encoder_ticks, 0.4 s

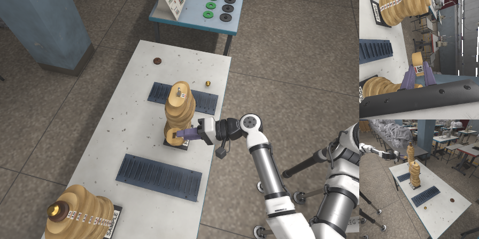R joints -72 96 84 138 -32 -80 3, 760 53 397, 90 19 -38, 37 9 92, 20. Torso joints 676. Base. Camera 697 348 1057, 11 -47 -88, -97 -25 1
1232,3145,2999,3622,1687,1141,2083,20,676,0,0,2048

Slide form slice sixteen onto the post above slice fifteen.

1362,3164,3027,3604,1885,1068,2010,0,676,0,0,2048
